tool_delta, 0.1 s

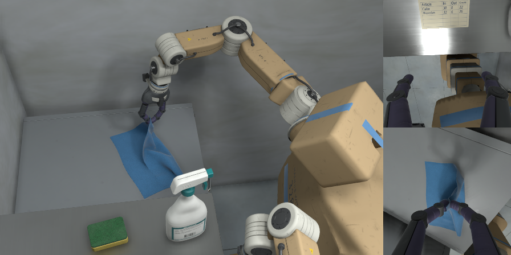R -101 1231 1000, -21 97 -9, 86 23 45, 0, tips 0 -3 147, 0 11 148. L 162 1076 402, 0 100 0, -14 0 99, 126, tips 0 75 146, 0 -74 147. Camera 2074, 2 78 62, 100 -3 0

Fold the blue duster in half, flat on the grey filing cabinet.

R487533486507501506500t500536473i500451460 L499500500500500500500
